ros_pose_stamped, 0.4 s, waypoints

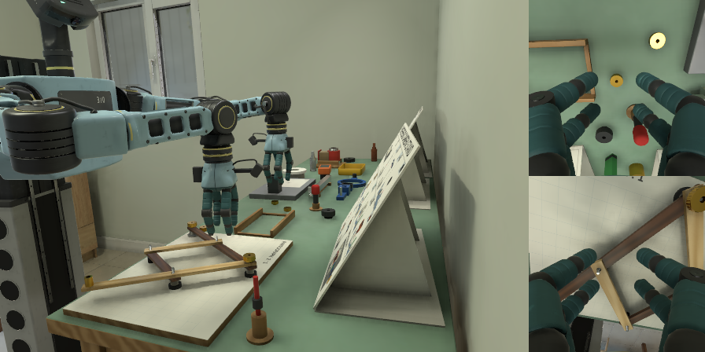R 484 -119 74, 0 -1 -100, 12 -99 1, 37, tips 19 -27 131, 19 27 131, -19 27 131, -19 -27 131. L 536 261 92, -1 0 -100, 21 98 0, 36, tips 19 26 131, 19 -26 131, -19 -26 131, -19 26 131. Base. Camera 743 -838 326, -22 96 -20, 98 21 -5
right_pose: {position: {x: 0.4840, y: -0.1186, z: 0.0745}, orientation: {x: 0.998, y: 0.060, z: -0.003, w: 0.004}}
right_gripper: {position: 0.0374}
right_thumb: {thumb_x: 0.0186, thumb_y: -0.0269, thumb_z: 0.1309}
right_index: {index_x: 0.0186, index_y: 0.0267, index_z: 0.1313}
right_middle: {middle_x: -0.0186, middle_y: 0.0269, middle_z: 0.1310}
right_ring: {ring_x: -0.0186, ring_y: -0.0272, ring_z: 0.1307}
left_pose: {position: {x: 0.5359, y: 0.2606, z: 0.0915}, orientation: {x: -0.107, y: -0.994, z: 0.000, w: 0.003}}
left_gripper: {position: 0.0357}
left_thumb: {thumb_x: 0.0186, thumb_y: 0.0260, thumb_z: 0.1313}
left_index: {index_x: 0.0186, index_y: -0.0259, index_z: 0.1311}
left_middle: {middle_x: -0.0186, middle_y: -0.0256, middle_z: 0.1308}
left_ring: {ring_x: -0.0186, ring_y: 0.0257, ring_z: 0.1309}
base: {forward: 0.0000, left: 0.0000, turn_left: 0.000}

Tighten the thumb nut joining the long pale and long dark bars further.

right_pose: {position: {x: 0.4934, y: -0.1253, z: 0.0735}, orientation: {x: 0.988, y: 0.152, z: 0.001, w: 0.004}}
right_gripper: {position: 0.0366}
right_thumb: {thumb_x: 0.0186, thumb_y: -0.0267, thumb_z: 0.1309}
right_middle: {middle_x: -0.0186, middle_y: 0.0267, middle_z: 0.1310}
right_ring: {ring_x: -0.0186, ring_y: -0.0273, ring_z: 0.1306}
left_pose: {position: {x: 0.5359, y: 0.2607, z: 0.0915}, orientation: {x: -0.107, y: -0.994, z: 0.000, w: 0.003}}
left_thumb: {thumb_x: 0.0186, thumb_y: 0.0259, thumb_z: 0.1313}
left_index: {index_x: 0.0186, index_y: -0.0253, index_z: 0.1309}
left_middle: {middle_x: -0.0186, middle_y: -0.0254, middle_z: 0.1309}
left_ring: {ring_x: -0.0186, ring_y: 0.0264, ring_z: 0.1316}
base: {forward: -0.0001, left: 0.0000, turn_left: 0.000}
